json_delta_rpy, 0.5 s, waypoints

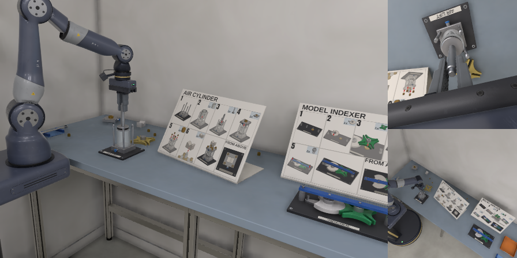R 392 -152 193, -1 1 -100, 0 100 1, 15. Base. Camera -584 -1074 523, 82 48 -30, 52 -85 5

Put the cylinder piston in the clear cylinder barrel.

{"arm": {"position": {"x": 0.3, "y": -0.2, "z": -49.1}, "grip": 0.07}, "base": {"forward": 0.1, "left": 0.1, "turn_left": 0.0}}
